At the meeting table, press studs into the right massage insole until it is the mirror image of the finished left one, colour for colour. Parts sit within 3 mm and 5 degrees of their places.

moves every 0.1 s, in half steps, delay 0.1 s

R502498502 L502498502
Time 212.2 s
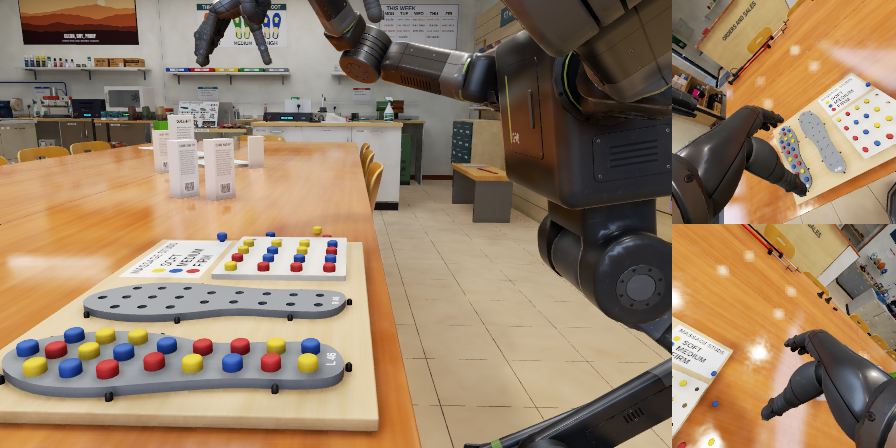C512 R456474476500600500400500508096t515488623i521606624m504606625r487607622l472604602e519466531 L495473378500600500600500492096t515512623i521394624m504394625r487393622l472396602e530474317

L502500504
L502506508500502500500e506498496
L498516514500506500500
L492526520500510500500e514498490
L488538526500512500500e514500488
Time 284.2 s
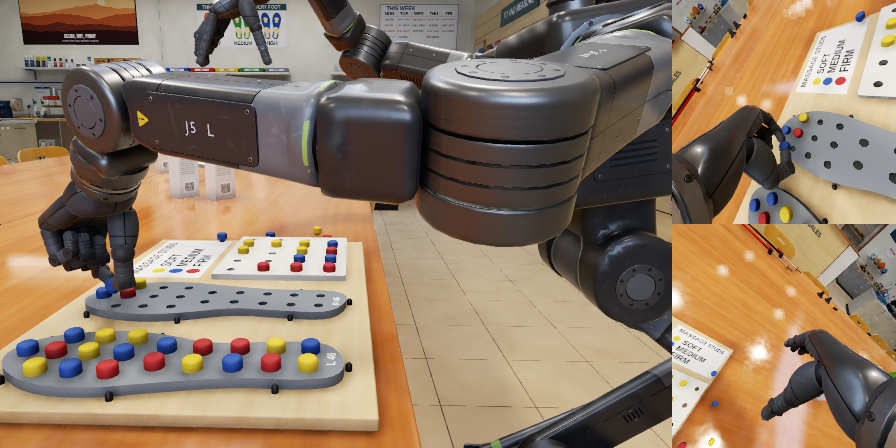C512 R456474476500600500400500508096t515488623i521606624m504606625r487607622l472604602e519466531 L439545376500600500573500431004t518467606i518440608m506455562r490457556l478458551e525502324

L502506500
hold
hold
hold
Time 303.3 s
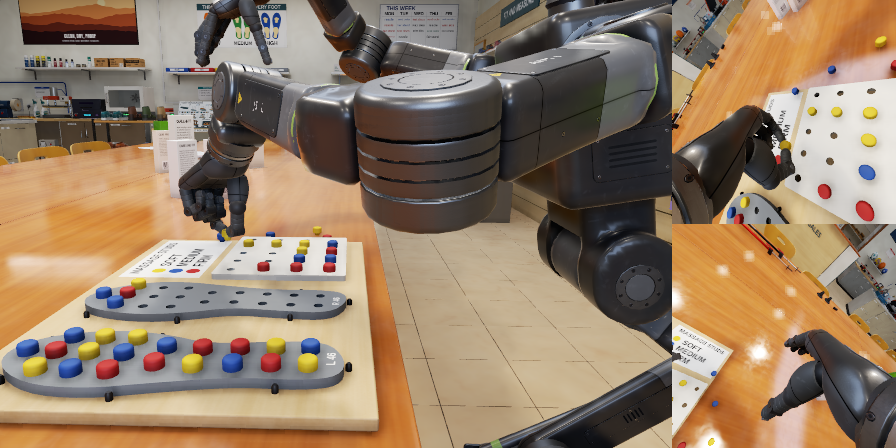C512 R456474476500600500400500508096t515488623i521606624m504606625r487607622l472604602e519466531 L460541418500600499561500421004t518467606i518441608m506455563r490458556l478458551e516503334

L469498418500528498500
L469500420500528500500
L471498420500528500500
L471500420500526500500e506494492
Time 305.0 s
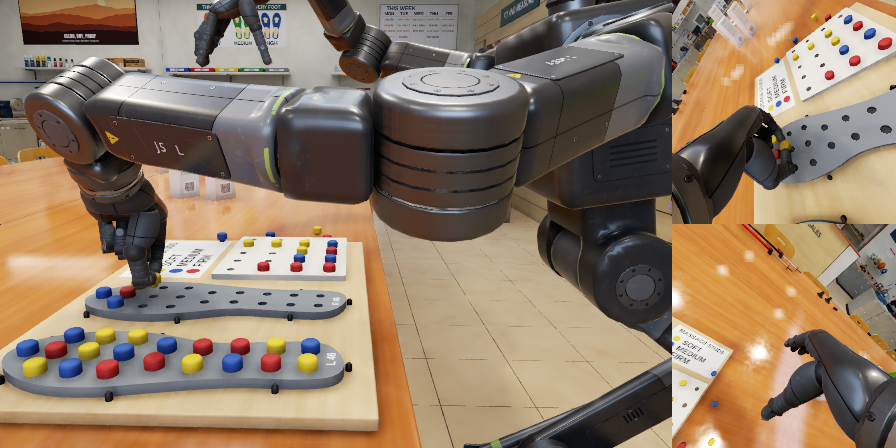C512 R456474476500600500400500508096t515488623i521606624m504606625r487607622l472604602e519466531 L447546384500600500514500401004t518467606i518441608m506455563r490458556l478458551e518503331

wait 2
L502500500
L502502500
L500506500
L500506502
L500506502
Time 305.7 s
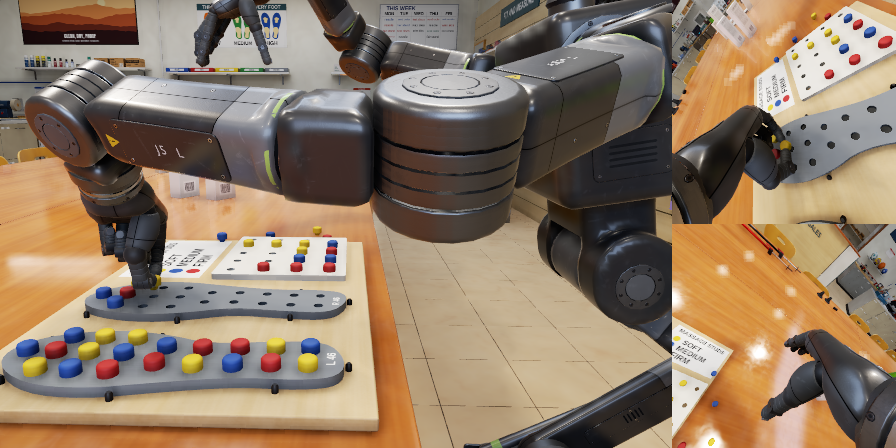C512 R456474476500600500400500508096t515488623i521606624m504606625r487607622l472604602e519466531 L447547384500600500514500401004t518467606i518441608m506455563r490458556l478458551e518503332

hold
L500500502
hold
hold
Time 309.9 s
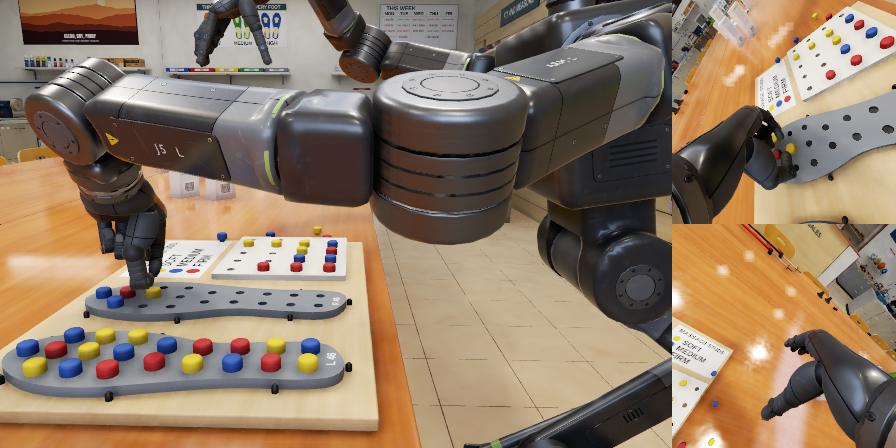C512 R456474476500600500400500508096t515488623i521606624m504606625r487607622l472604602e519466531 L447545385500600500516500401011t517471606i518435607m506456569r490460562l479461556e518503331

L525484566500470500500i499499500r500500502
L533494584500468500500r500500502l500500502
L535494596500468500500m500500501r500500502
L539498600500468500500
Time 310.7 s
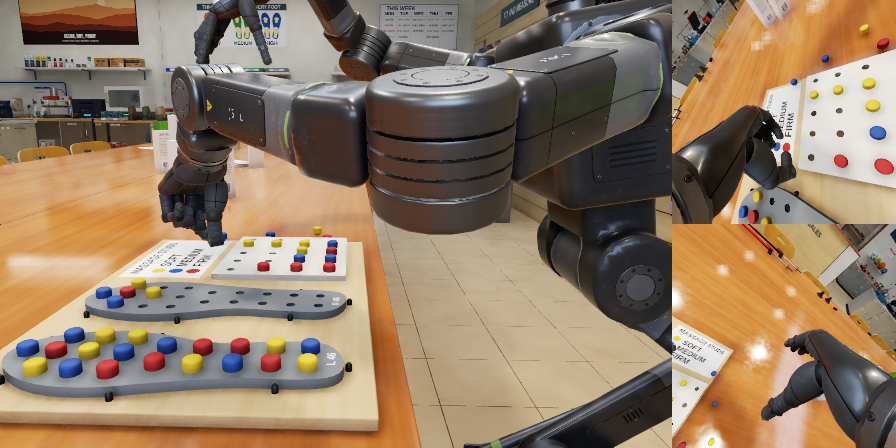C512 R456474476500600500400500508096t515488623i521606624m504606625r487607622l472604602e519466531 L458542414500600499552499415011t517471606i517434607m506457574r490460566l479461559e517502333

L533496592502466500500
L527502580500466500500
L521504568500468500500
L516508550500468500500
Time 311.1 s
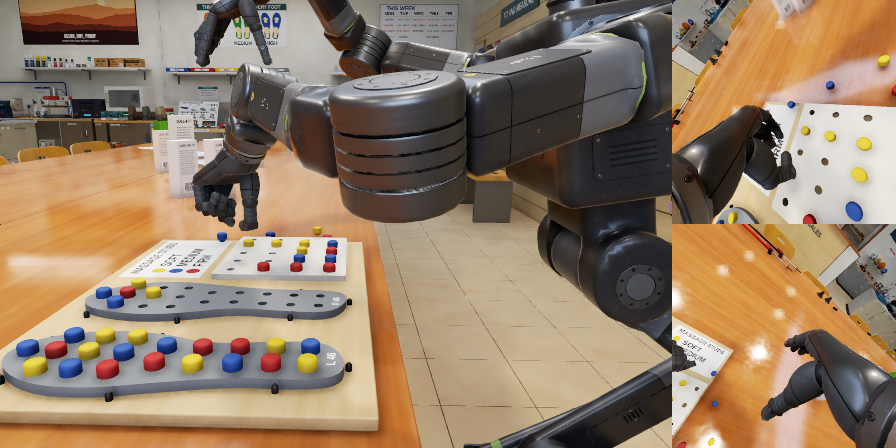C512 R456474476500600500400500508096t515488623i521606624m504606625r487607622l472604602e519466531 L464541431500600500570500428011t517471606i517434607m506457574r490460566l479461559e511503342

L512510536500468500500
L506514520500472500500
L502518508500478502500e494508516
L500516500
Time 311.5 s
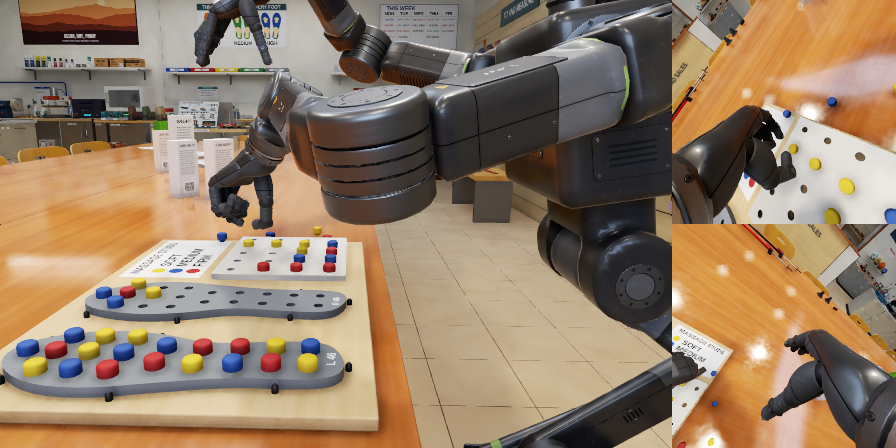C512 R456474476500600500400500508096t515488623i521606624m504606625r487607622l472604602e519466531 L466544439500600500583500444011t517471606i517434607m506457574r490460566l479461559e508505350

L500510498500494500500
L500504498
hold
L502502498
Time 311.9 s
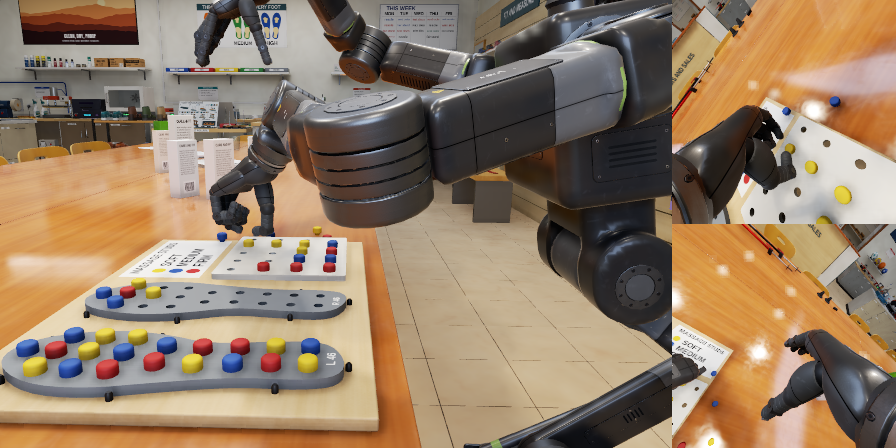C512 R456474476500600500400500508096t515488623i521606624m504606625r487607622l472604602e519466531 L465546439500600500586500449011t517471606i517434607m506457574r490460566l479461559e508506350

hold
hold
L502498500
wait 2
L502500500
L502504500
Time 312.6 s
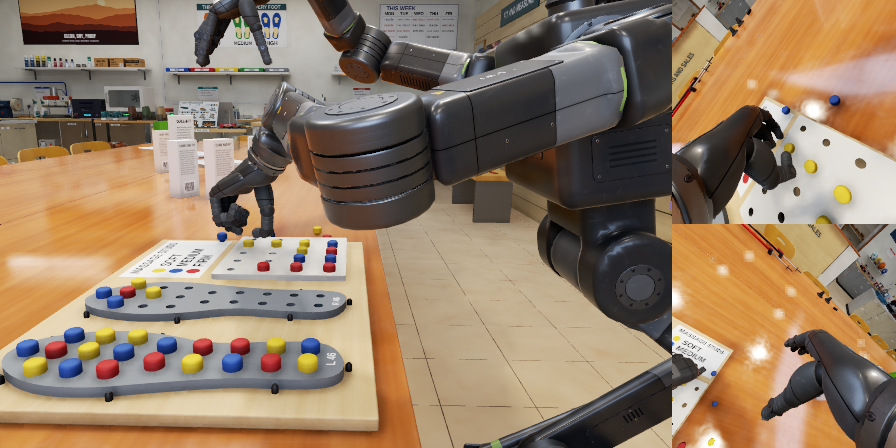C512 R456474476500600500400500508096t515488623i521606624m504606625r487607622l472604602e519466531 L465547439500600500586500449011t517471606i517434607m506457574r490460566l479461559e508506350

L502508500
L502510500
L502510500
L502508498
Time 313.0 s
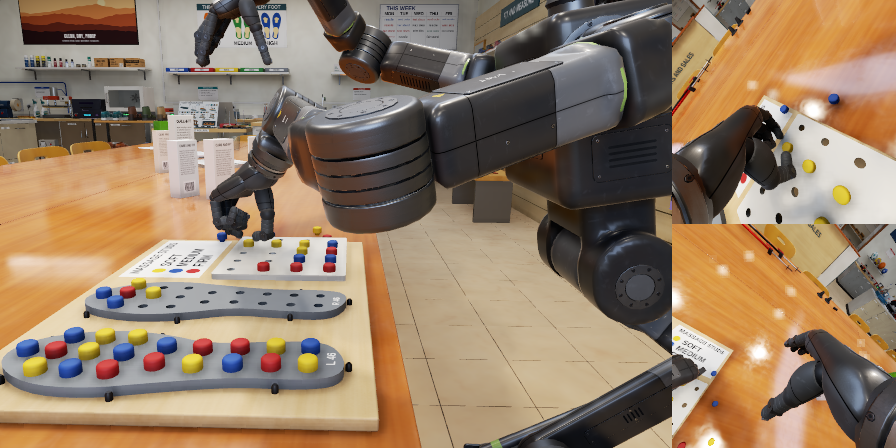C512 R456474476500600500400500508096t515488623i521606624m504606625r487607622l472604602e519466531 L466548439500600500586500449011t517471606i517434607m506457574r490460566l479461559e508507350

L502506498
L500504498
hold
hold
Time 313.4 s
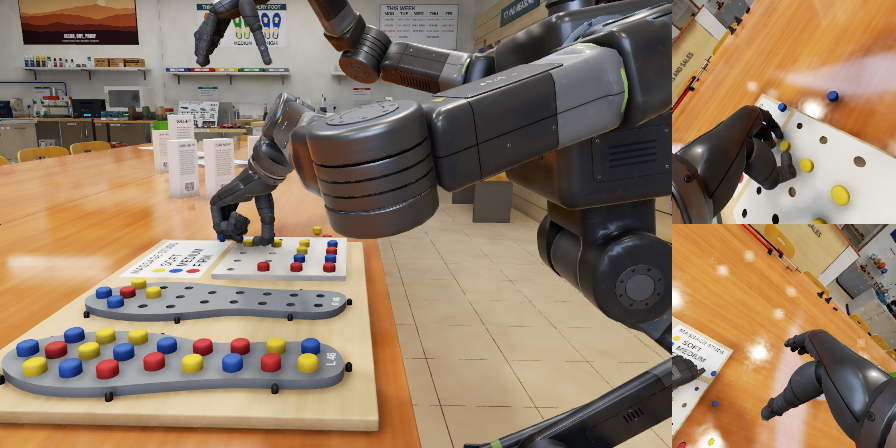C512 R456474476500600500400500508096t515488623i521606624m504606625r487607622l472604602e519466531 L465550439500600500586500449011t517471606i517434607m506457574r490460566l479461559e508508350

L502498502
hold
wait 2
Lt500497500i500502500
L504496500t500495500i500504500
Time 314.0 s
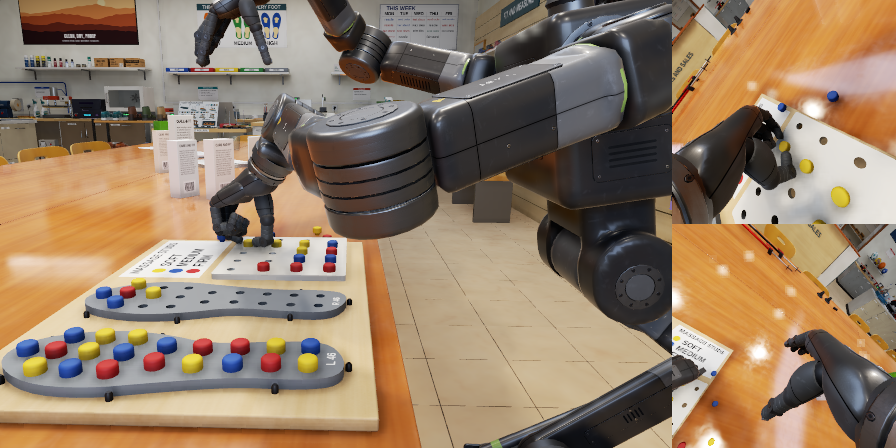C512 R456474476500600500400500508096t515488623i521606624m504606625r487607622l472604602e519466531 L465550439500600500586500449011t517471606i517434607m506457574r490460566l479461559e508508350

Li500504500
Li500505500
L502498500t500502500i500502500
Lt500501499i500502499m500500499
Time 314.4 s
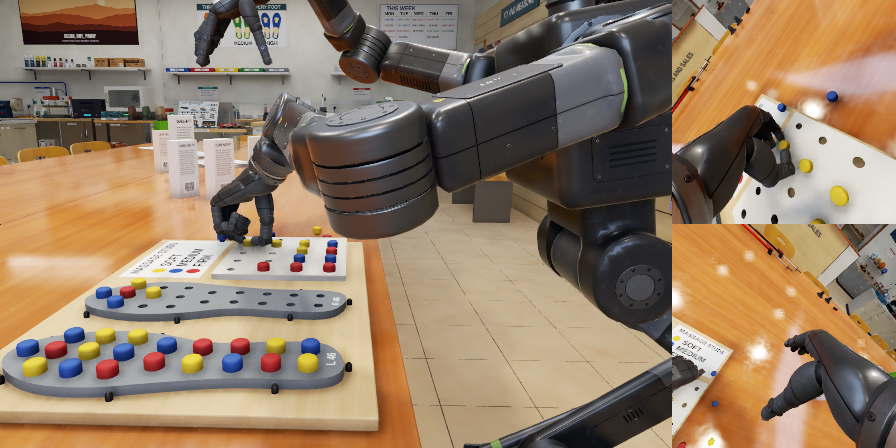C512 R456474476500600500400500508096t515488623i521606624m504606625r487607622l472604602e519466531 L466550439500600500586500449005t517467607i518438608m506457574r490460566l479461559e508508350

Lt501497497i501504497m500500497r500500497l500500498
Lt501493497i501506497
Li501505498m500500497r500500497l501500497
Lt501493498i501506498m500500497r500500497
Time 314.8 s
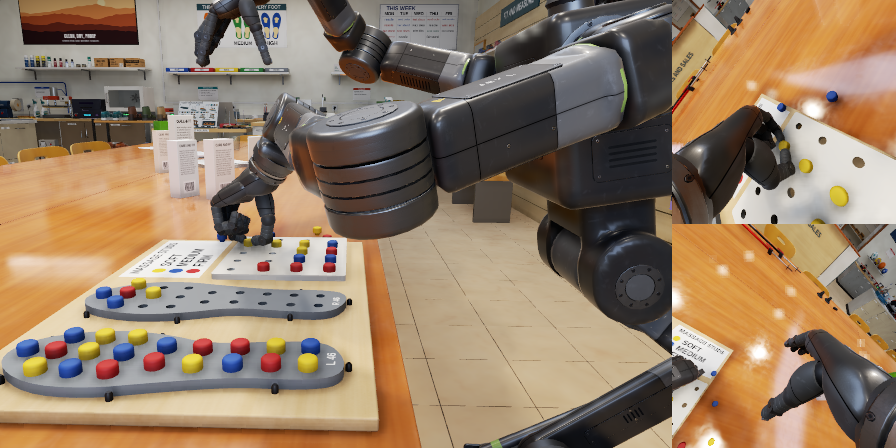C512 R456474476500600500400500508096t515488623i521606624m504606625r487607622l472604602e519466531 L466550439500600500586500449004t518467605i518440607m507457571r490460563l479461558e508508350

Li501507498m500500497l501499498
Lt501493497m500500497r500500497l500500498
Lt501492497m500500497l500500498
Lm500500497r500499497l500500498
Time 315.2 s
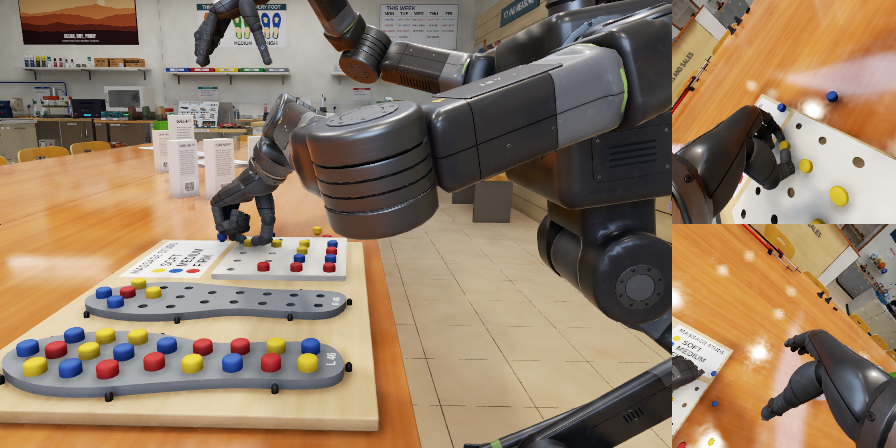C512 R456474476500600500400500508096t515488623i521606624m504606625r487607622l472604602e519466531 L466550439500600500586500449004t518467606i518440608m507456568r490460560l479460555e508508350

hold
Lm500500497r500499498l500499498
hold
Li502508496m500499498r500499498l500499498
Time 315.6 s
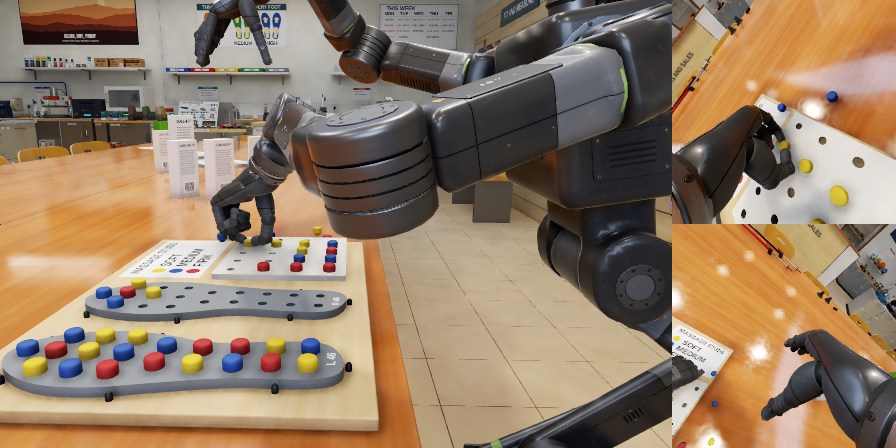C512 R456474476500600500400500508096t515488623i521606624m504606625r487607622l472604602e519466531 L466550439500600500586500449004t518467606i518440608m507456564r490459558l479460553e508508350

hold
hold
L502496500
L502492500
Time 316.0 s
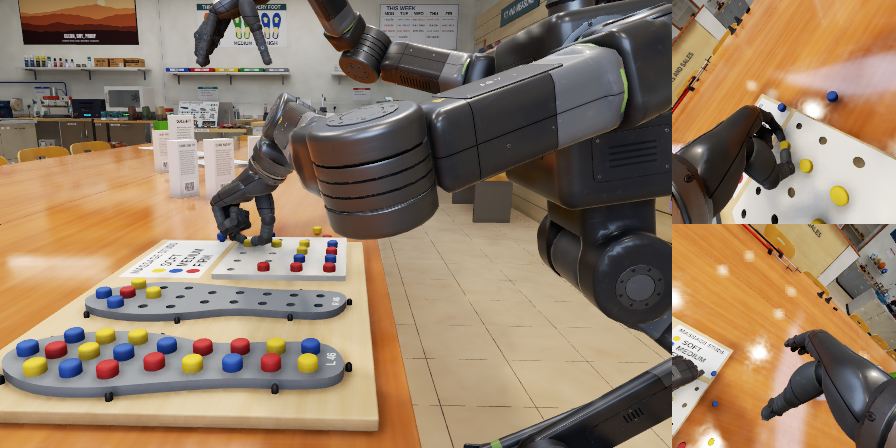C512 R456474476500600500400500508096t515488623i521606624m504606625r487607622l472604602e519466531 L466550439500600500586500449004t518467606i519440608m507456563r490458556l478459551e508508350

L502486502
L502478502
L502472502
L500468498
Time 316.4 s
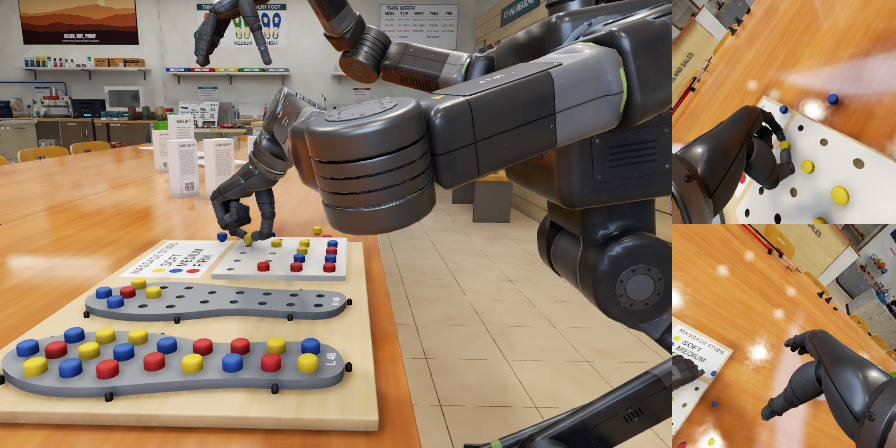C512 R456474476500600500400500508096t515488623i521606624m504606625r487607622l472604602e519466531 L466548440500600500586500449004t518467606i519440608m507456563r490458556l478459551e508507351

L496468482500492500500
L490470462500482500500
L483478440500470500500
L477488424500464500500e516488462
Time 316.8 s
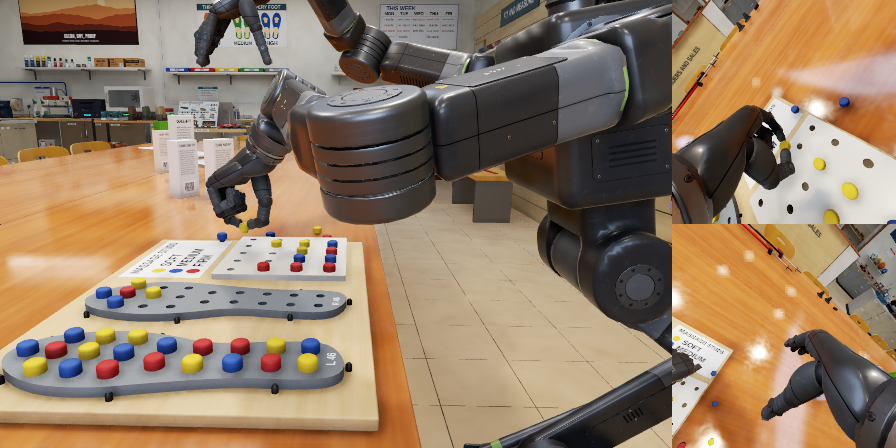C512 R456474476500600500400500508096t515488623i521606624m504606625r487607622l472604602e519466531 L464542435500600500590500456004t518467606i519440608m507456563r490458556l478459551e508505349

L473496406500460500500
L471496396500460500500
L475500388498460500500
L475500388498460500500
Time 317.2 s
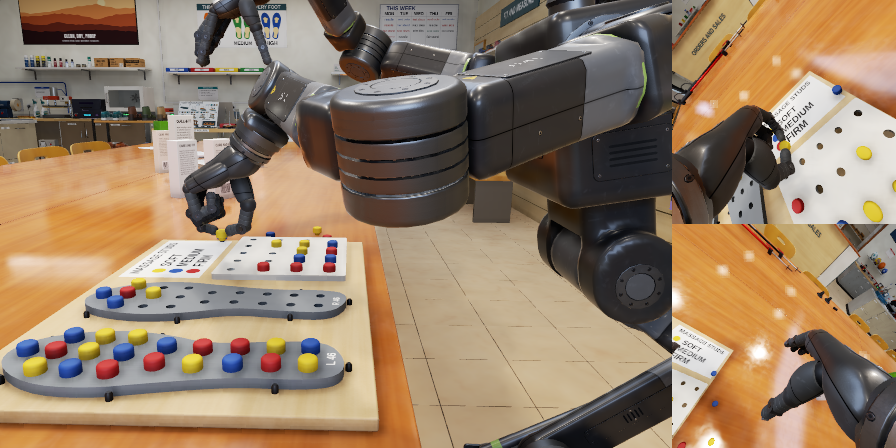C512 R456474476500600500400500508096t515488623i521606624m504606625r487607622l472604602e519466531 L459541417500600500598500481004t518467606i519440608m507456563r490458556l478459551e512503340

L473500390498460500500e532490450
L467498392500460500500
L467496398500462500500
L469498408500462500500
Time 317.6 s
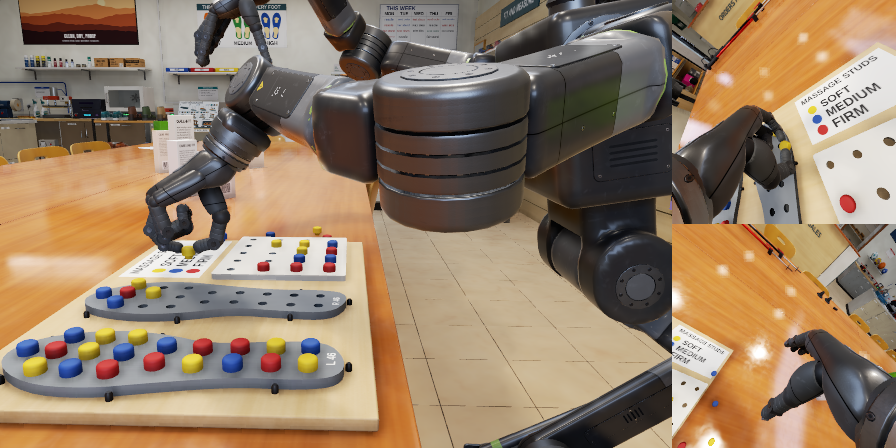C512 R456474476500600500400500508096t515488623i521606624m504606625r487607622l472604602e519466531 L453542396500600500600500507004t518467606i519440608m507456563r490458556l478459551e519502330

L477498422498460502500
L485500434498460502500
L490502448498460500500
L494506460500460500500e494498506
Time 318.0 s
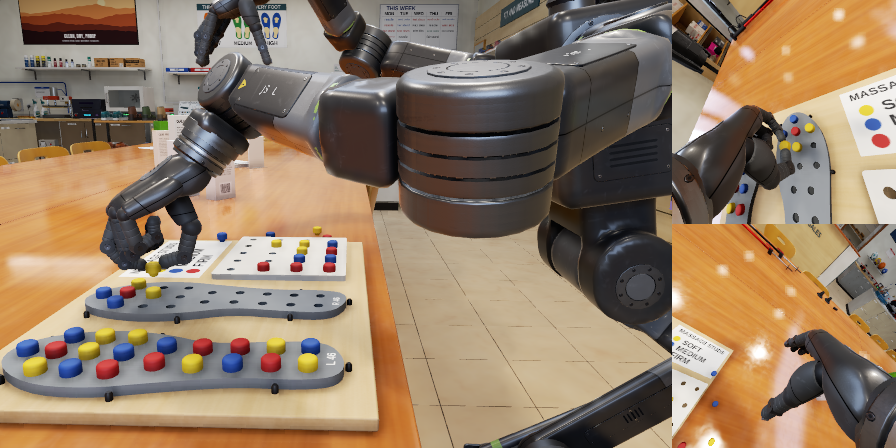C512 R456474476500600500400500508096t515488623i521606624m504606625r487607622l472604602e519466531 L448542380500600500594500533004t518467606i519440608m507456563r490458556l478459551e522501327

L498510476500460500500
L500512488498462502500
L502512498498466500500
L502508500498472500500
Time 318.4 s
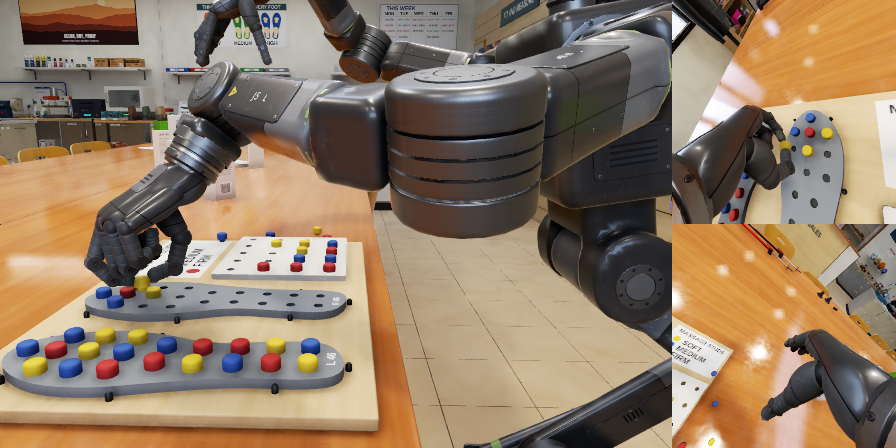C512 R456474476500600500400500508096t515488623i521606624m504606625r487607622l472604602e519466531 L448544376500600500583500556004t518467606i519440608m507456563r490458556l478459551e520502328

L502504502500484500500
hold
L504498500
hold
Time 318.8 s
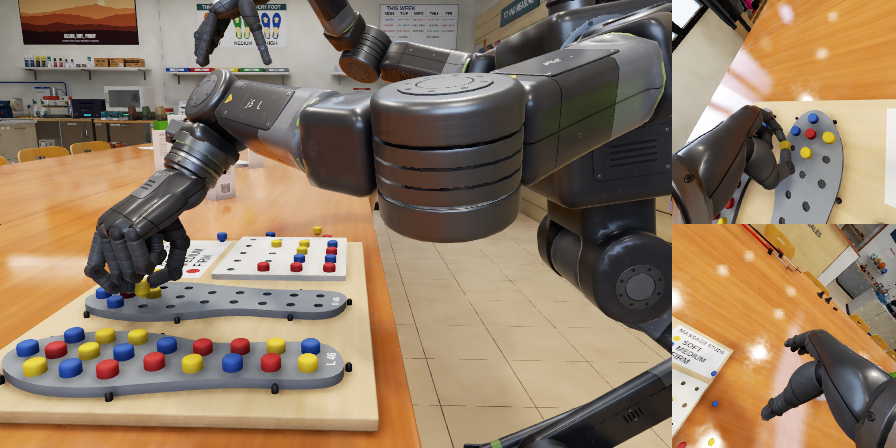C512 R456474476500600500400500508096t515488623i521606624m504606625r487607622l472604602e519466531 L448546376500600500577500564004t518467606i519440608m507456563r490458556l478459551e518503331

hold
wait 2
L500502502
L500504502
L498508502
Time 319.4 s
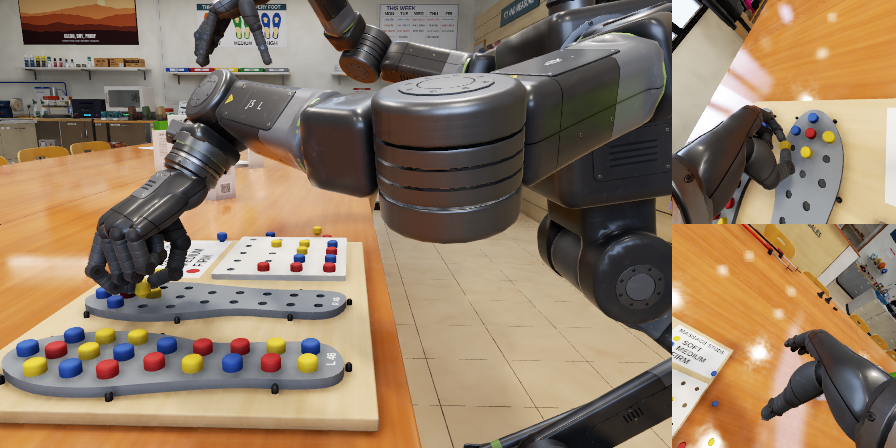C512 R456474476500600500400500508096t515488623i521606624m504606625r487607622l472604602e519466531 L448546376500600500577500564004t518467606i519440608m507456563r490458556l478459551e519503331

L498506502
L500506500
L502502500
hold
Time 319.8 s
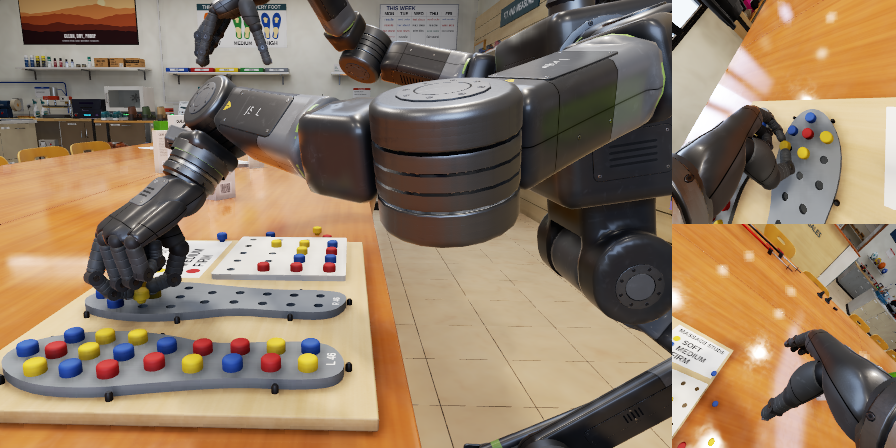C512 R456474476500600500400500508096t515488623i521606624m504606625r487607622l472604602e519466531 L447548376500600500577500564004t518467606i519440608m507456563r490458556l478459551e518504332

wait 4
L504500502
L504502502
L504506502
L502506502
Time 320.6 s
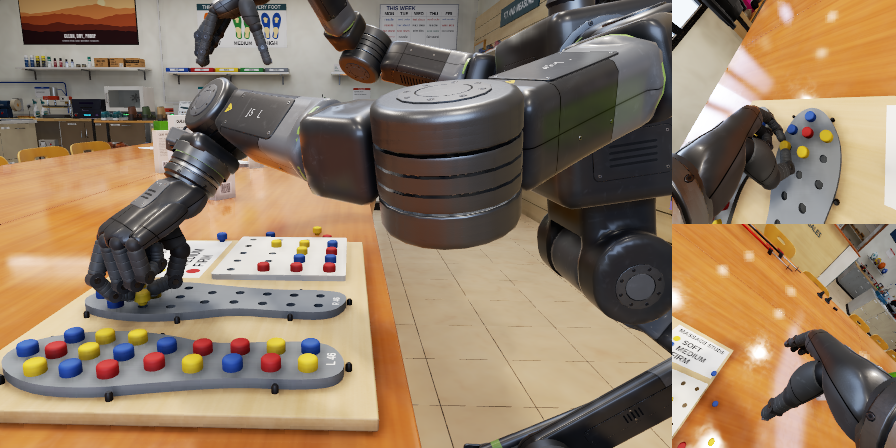C512 R456474476500600500400500508096t515488623i521606624m504606625r487607622l472604602e519466531 L448548376500600500577500564004t518467606i519440608m507456563r490458556l478459551e519505331

L502506502
L502504500
L502504500
L500506500t502492496r499499500l500499500
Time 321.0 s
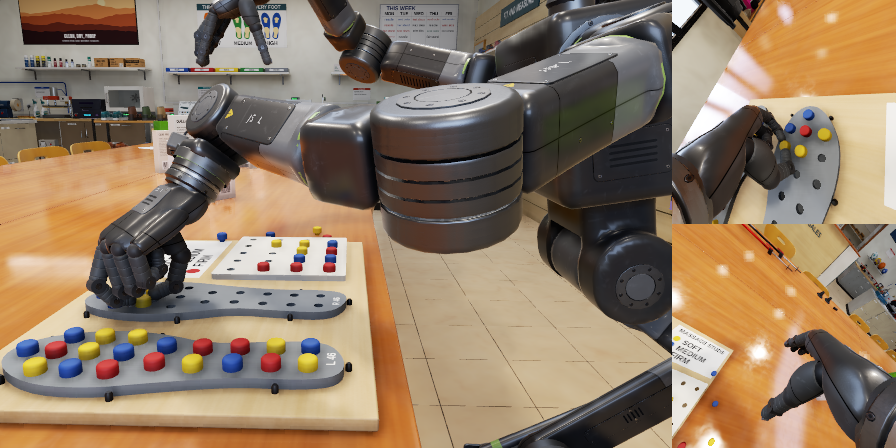C512 R456474476500600500400500508096t515488623i521606624m504606625r487607622l472604602e519466531 L448550376500600500577500564004t518467606i519440608m507456563r490458556l478459551e519505332

L502508502
L502510502
hold
hold
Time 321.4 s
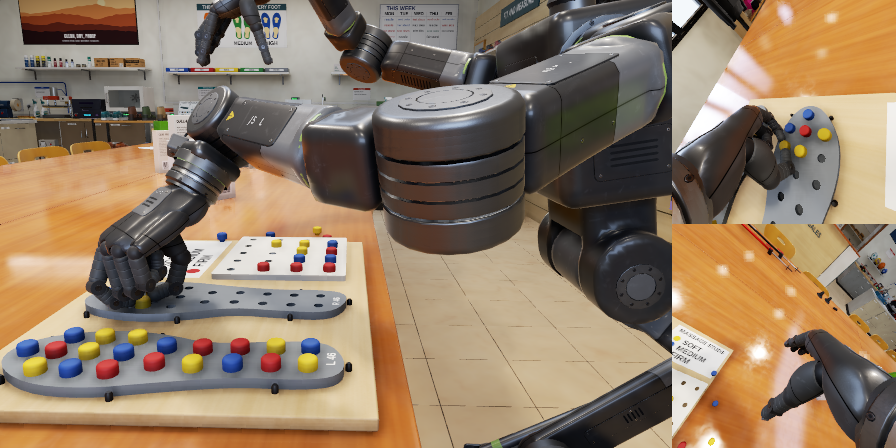C512 R456474476500600500400500508096t515488623i521606624m504606625r487607622l472604602e519466531 L447550376499600500577501564004t518467606i519440607m507456563r489457556l478458551e519506332

hold
L502506500t501496499i500504499
L502502500t500500501i500501500
L502498500t500501500i500499500
L504496502t500502500i500498500
L504496502t500503500i500497500
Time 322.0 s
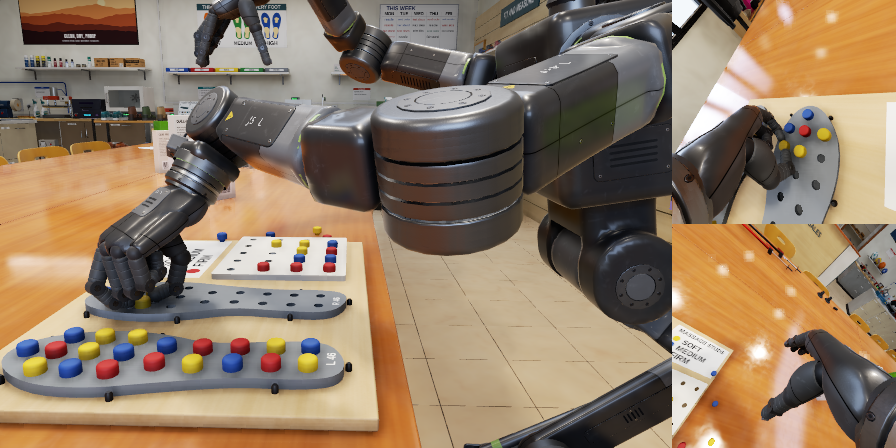C512 R456474476500600500400500508096t515488623i521606624m504606625r487607622l472604602e519466531 L447550376500600500577500564006t518468606i519439608m507456563r489457556l478458551e519506332

L504494502t500503500i500497500
L502490500
L502484500i499498500m500501504r500501502l501502502
L502478500m500502507r500502506l500501503
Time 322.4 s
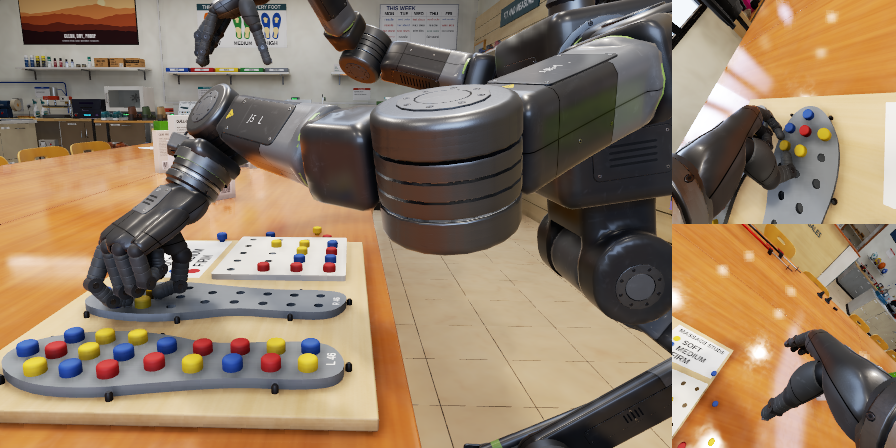C512 R456474476500600500400500508096t515488623i521606624m504606625r487607622l472604602e519466531 L448549376500600500577500564010t518471606i519436608m507456563r489457556l478458551e519505332

L504472502m500502507r500501505l501502505
L502466512500508500500m500500506l500501504e494482500
L502464526500516500500m500499505r500500502
L504474548500526500500r500500502l500500502
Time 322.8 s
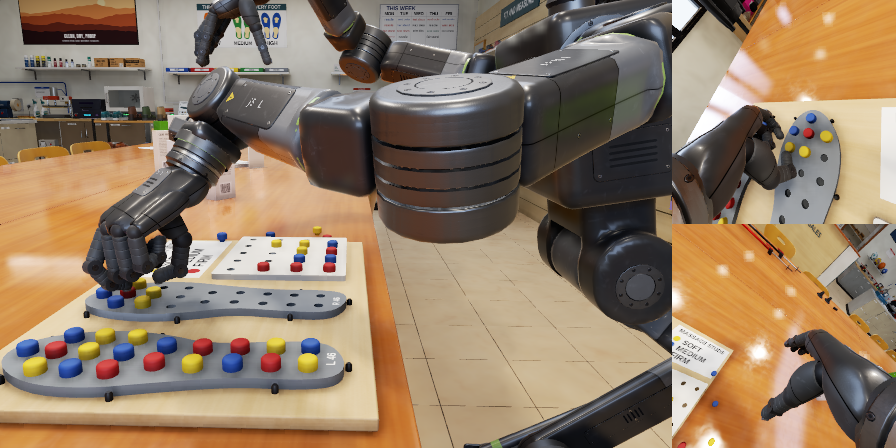C512 R456474476500600500400500508096t515488623i521606624m504606625r487607622l472604602e519466531 L448544377500600500579500561010t518471606i518435608m507457571r490459562l478460556e518503331

L505486570500530500500
L507492590500534500500r500500502l500500502
L509492600500534500500e472500542
L509494604500536500500l501500501
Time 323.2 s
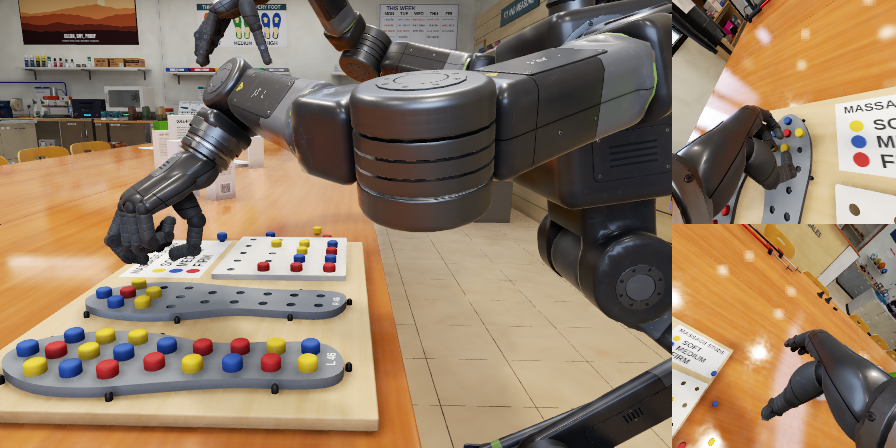C512 R456474476500600500400500508096t515488623i521606624m504606625r487607622l472604602e519466531 L449542391500600500590500545010t518471606i518435608m507457574r490459564l478460558e515503335

L509498602500534500500r500501501
L507500600500534500500l501501501
L507498598500534500500
L507498598500534500500r500500501e476498550
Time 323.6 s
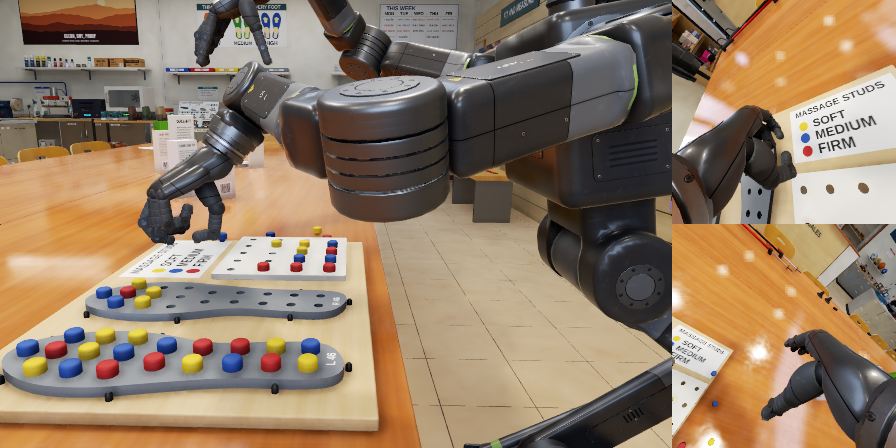C512 R456474476500600500400500508096t515488623i521606624m504606625r487607622l472604602e519466531 L450542411500600499597500523010t518471606i518435608m507457574r490460565l479461560e510503344

L509500600502536500500
L509500602502536500500
L509500600502534502500
L509498598500534502500
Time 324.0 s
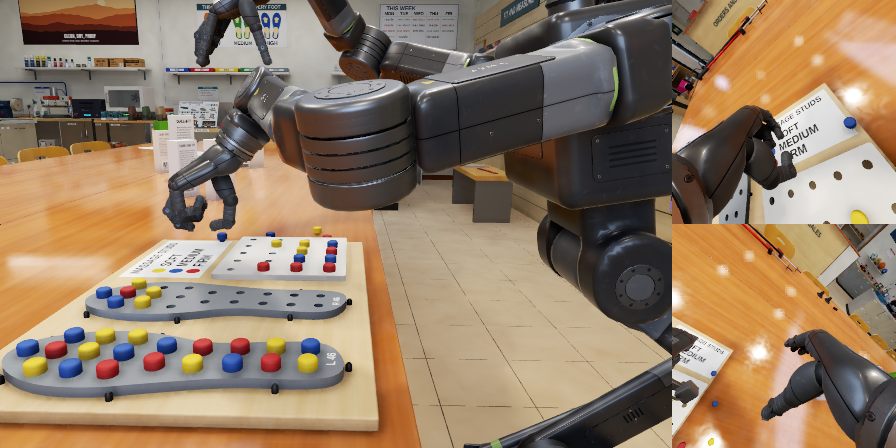C512 R456474476500600500400500508096t515488623i521606624m504606625r487607622l472604602e519466531 L451542430501600500600499499010t518471606i518435608m507457574r490460566l479461560e505503355

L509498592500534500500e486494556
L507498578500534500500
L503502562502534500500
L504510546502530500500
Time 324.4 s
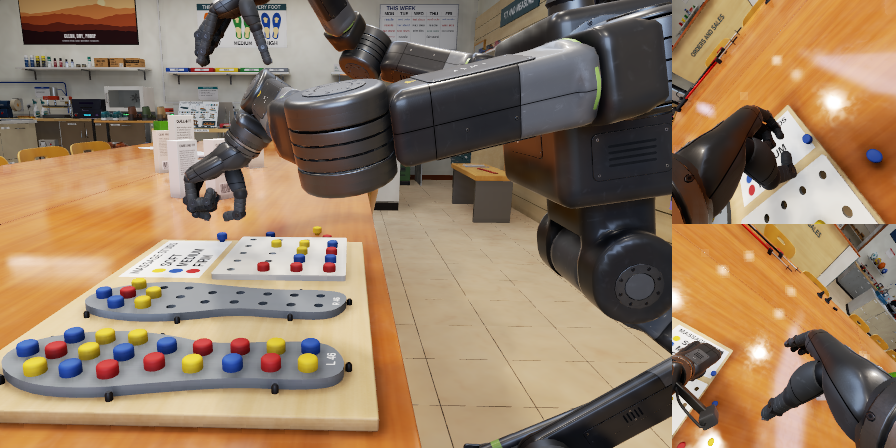C512 R456474477500600500400500508096t515488623i521606624m504606625r487607622l472604602e519466531 L452542447500600499597500476010t518471606i518435608m507457574r490460566l479461560e502502366

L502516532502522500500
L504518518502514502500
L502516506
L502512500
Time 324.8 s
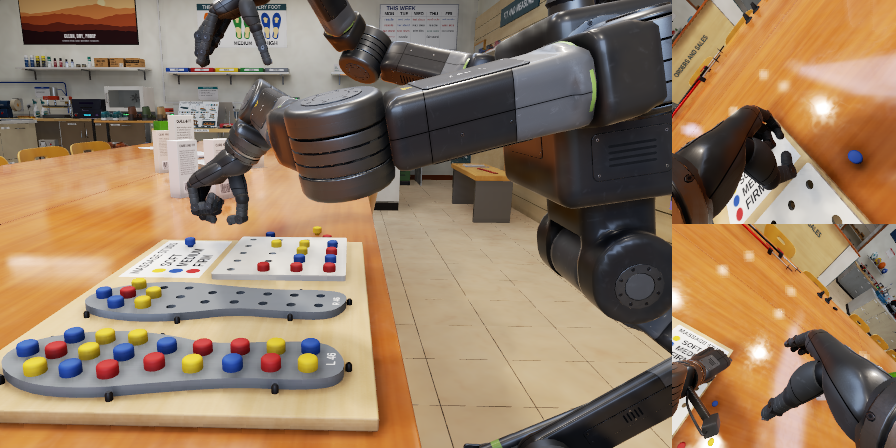C512 R456474477500600500400500508096t515488623i521606624m504606625r487607622l472604602e519466531 L452545453500600500593500463010t518471606i518435608m507457574r490460566l479461560e502504369

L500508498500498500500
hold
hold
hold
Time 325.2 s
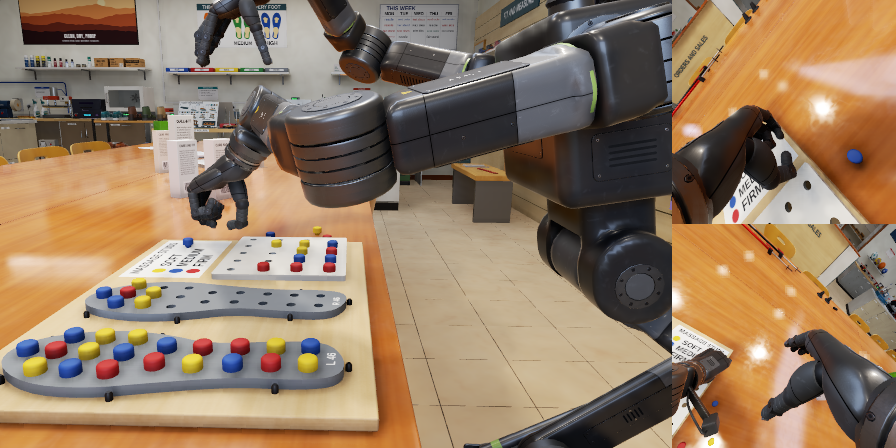C512 R456474477500600500400500508096t515488623i521606624m504606625r487607622l472604602e519466531 L452547453500600500593500464010t518471606i518435608m507457574r490460566l479461560e502505369

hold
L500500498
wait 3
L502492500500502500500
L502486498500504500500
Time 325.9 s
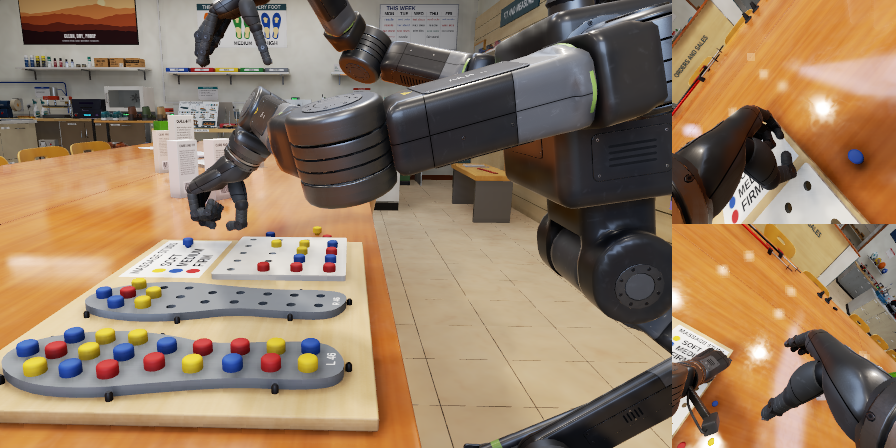C512 R456474477500600500400500508096t515488623i521606624m504606625r487607622l472604602e519466531 L452547453500600500593500463010t518471606i518435608m507457574r490460566l479461560e502505369

L496478494500506500500
L488478488500508500500
L476484482500508500500
L470492476500508500500
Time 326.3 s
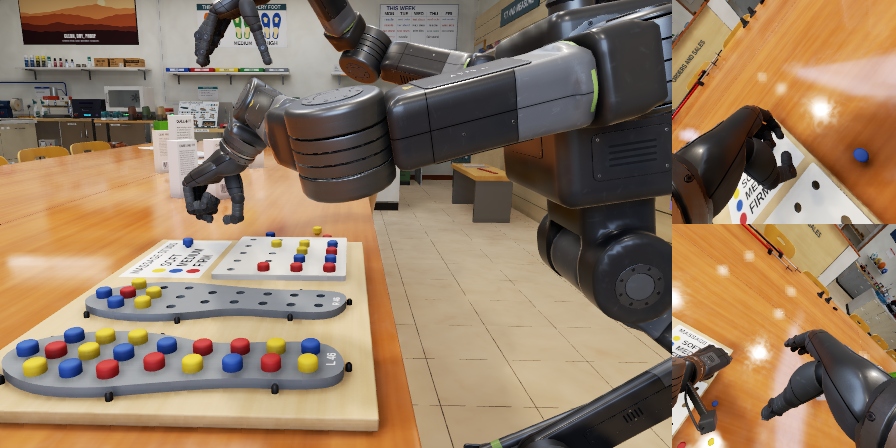C512 R456474477500600500400500508096t515488623i521606624m504606625r487607622l472604602e519466531 L450544452500600500591500459010t518471606i518435608m507457574r490460566l479461560e502504368

L468498472500508500500
L468498472500508500500
L470500472500508500500
L472504476500508500500
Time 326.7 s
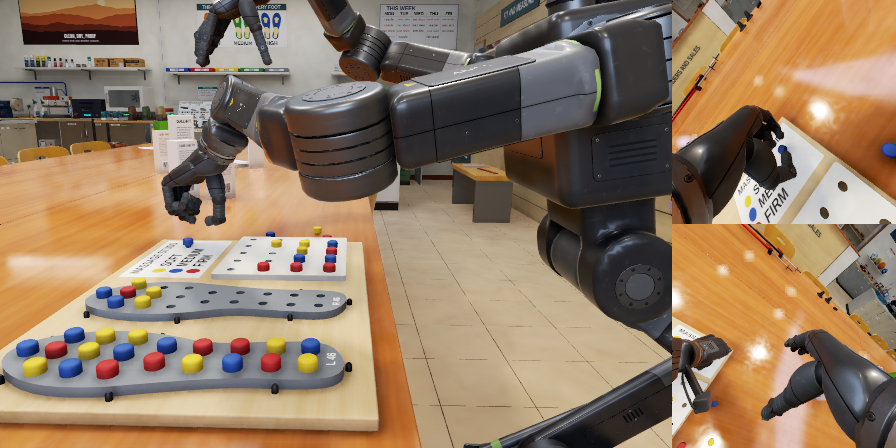C512 R456474476500600500400500508096t515488623i521606624m504606625r487607622l472604602e519466531 L444544447500600499589499455010t518471606i518435608m507457574r490460566l479461560e502503366

L480508482502508502500e500498492
L488512488502508500500
L496508496500508500500
L500506502500508500500
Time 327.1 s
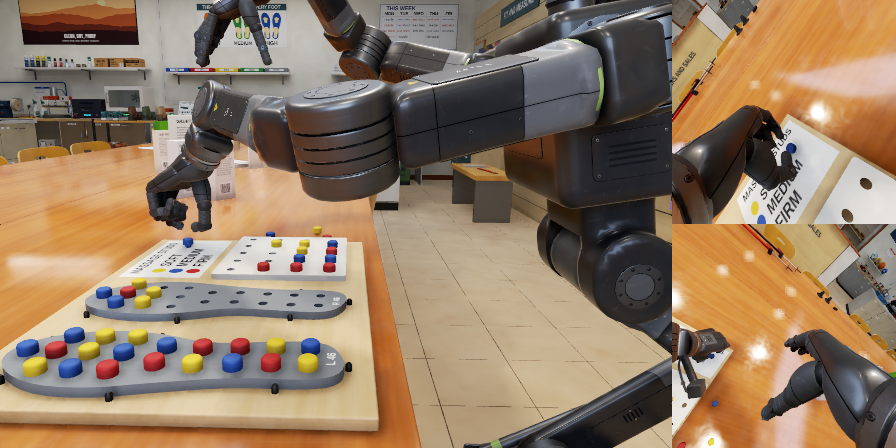C512 R456474476500600500400500508096t515488623i521606624m504606625r487607622l472604602e519466531 L440546444500600500586500450010t518471606i518435608m507457574r490460566l479461560e503503364

L502502504500508502500
L504502500500508500500
L504500500500508500500
L502498500500508500500
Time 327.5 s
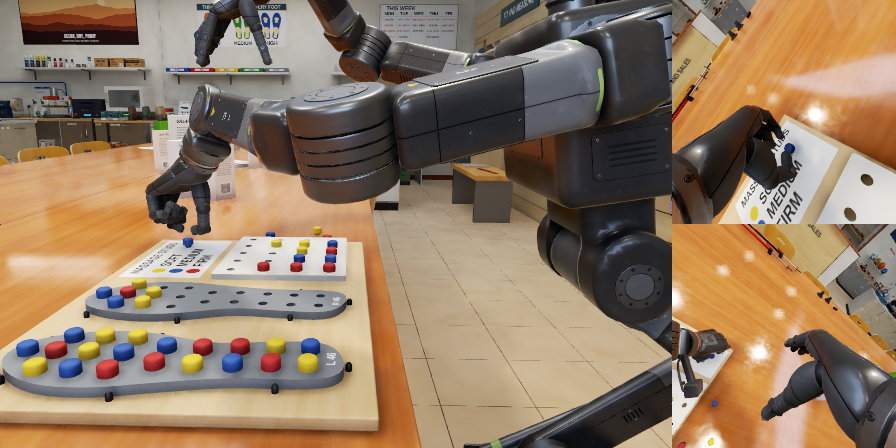C512 R456474476500600500400500508096t515488623i521606624m504606625r487607622l472604602e519466531 L440547444500600500584500445010t518471606i518435608m507457574r490460566l479461560e503503364

L502496500500508500500
hold
hold
hold
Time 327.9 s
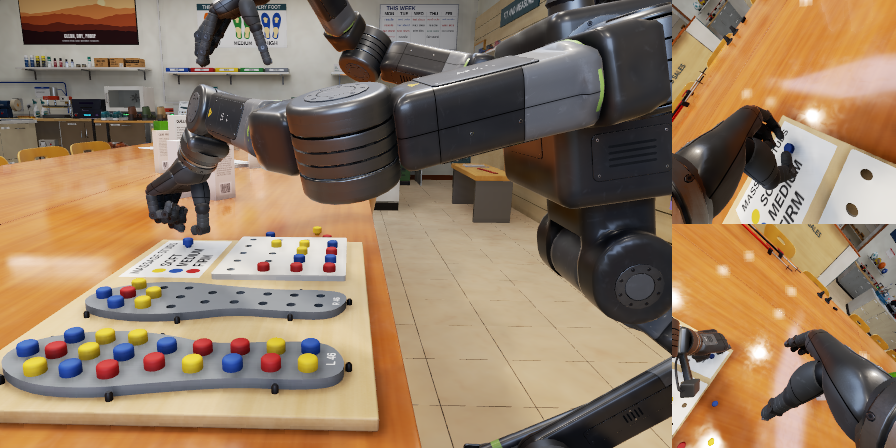C512 R456474476500600500400500508096t515488623i521606624m504606625r487607622l472604602e519466531 L440547444500600500581500442010t518471606i518435608m507457574r490460566l479461560e503503364

L500500498
L500504498
L500510500
L500512502
L500510500
